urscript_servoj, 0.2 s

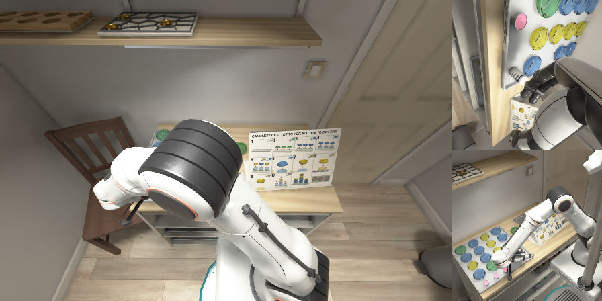R joints -67 30 109 -68 96 16, 321 261 167, -15 -90 -40, 86 8 -51, 66, tips 21 23 177, 33 110 178, 9 110 178, -14 57 94, -30 56 85. Torso joints 586. Base. Head 0 50. Camera 17 159 828, 64 0 -77, 0 -100 0
servoj([-1.1753, 0.5254, 1.8996, -1.1910, 1.6813, 0.2859])
rq_move(132)
set_thumb([0.021, 0.023, 0.177])
set_index([0.033, 0.110, 0.178])
set_middle([0.009, 0.110, 0.178])
set_ring([-0.014, 0.057, 0.094])
set_little([-0.030, 0.056, 0.085])
set_torso([0.586])
set_base([0.000, 0.000, 0.0000])
set_head([-0.0012, 0.8808])

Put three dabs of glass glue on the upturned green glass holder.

servoj([-1.1937, 0.5535, 1.8957, -1.1978, 1.6758, 0.1628])
set_ring([-0.014, 0.057, 0.093])
set_base([0.000, 0.000, 0.0004])
